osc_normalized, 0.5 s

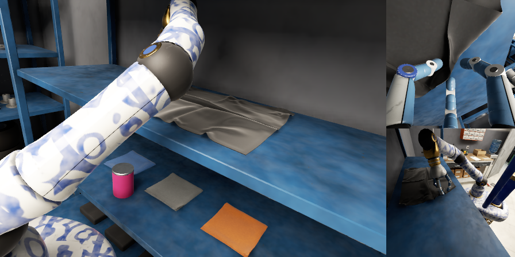R 257 429 1248, -38 7 -92, -92 12 38, 35, tips 0 -24 147, 23 14 146, -22 13 147. Camera 295 -276 1424, 15 91 -39, 99 -13 10

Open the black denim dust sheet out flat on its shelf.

[-0.005, 0.014, -0.022, 0.000, 0.000, 0.000, 0.77, 0.000, 0.066, 0.000, -0.038, -0.024, 0.000, 0.049, -0.028, 0.001]
